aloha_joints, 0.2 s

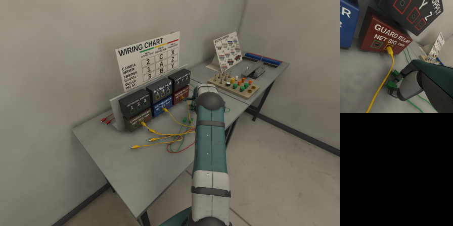R joints 35 58 64 21 1, 675 -414 15, 0 1 -100, 81 -58 0, 4, tips 15 32 125, 17 58 126, 6 44 66. Torso joints 598. Base. Head -29 41. Camera 14 133 708, 66 -36 -66, -48 -88 0
[0.614, 1.012, 1.119, 0.365, 0.012, 0.04, 0.015, 0.032, 0.125, 0.017, 0.058, 0.126, 0.006, 0.044, 0.066, 0.598, 0.000, 0.000, 0.000, -0.498, 0.719]

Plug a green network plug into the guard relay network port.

[0.615, 1.013, 1.118, 0.368, 0.054, 0.00, 0.016, 0.042, 0.122, 0.018, 0.049, 0.122, 0.006, 0.044, 0.063, 0.598, 0.000, 0.000, 0.000, -0.497, 0.719]
